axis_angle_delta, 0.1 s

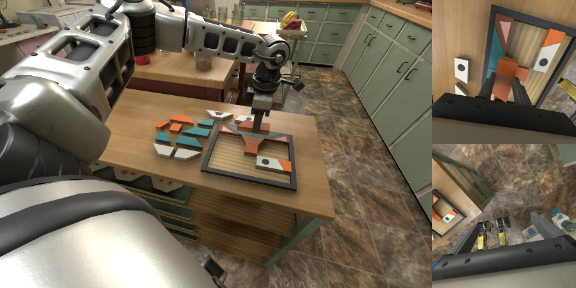R 479 -236 314, 0 0 -100, 0 -100 0, 110. L 506 213 93, 0 0 -100, -91 -42 0, 36. Base. Head 39 46. Camera 103 51 434, 54 44 -72, 63 -78 0

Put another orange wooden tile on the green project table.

right position: 0.0 0.0 0.0
left position: -0.1 5.5 -0.3; rotation: 0.90 0.43 -0.04 0.2; gripper: 2.7
base: 0.0 0.0 0.0
head: -0.2 0.0
